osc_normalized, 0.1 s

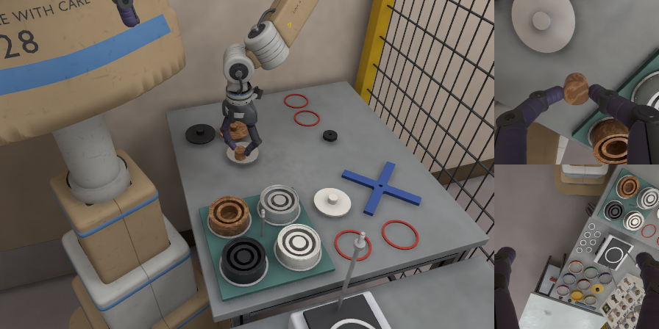R 282 -35 586, 0 0 -100, 0 100 0, 126, tips 0 -74 146, 0 74 147. L 76 333 102, 1 -1 -100, 95 30 0, 24, tips 0 20 146, 0 -20 146. Base. Camera 660 -111 740, -57 45 -69, 63 78 -1

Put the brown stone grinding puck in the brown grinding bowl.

[0.002, -0.001, 0.000, 0.000, 0.000, 0.000, -1.00, 0.000, 0.000, 0.000, 0.000, 0.000, 0.000, 0.083, -0.074, 0.009, -0.002, -0.001, 0.047, 0.86, 0.000, 0.000, 0.000, 0.000, 0.000, 0.000, 0.000, 0.000, 0.000]
